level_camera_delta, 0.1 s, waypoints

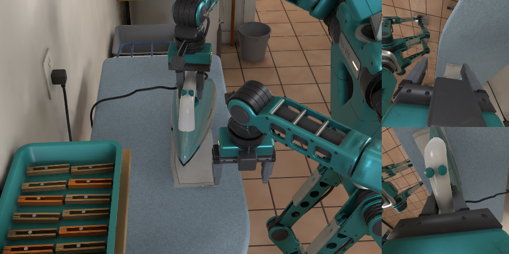R -8 706 1061, 0 100 0, -99 0 11, 34. L 91 711 772, -2 98 22, -100 -1 -5, 84. Camera 1743, -1 61 79, 100 1 0

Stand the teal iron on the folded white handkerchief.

R511527469499486501466 L501499500500500501500
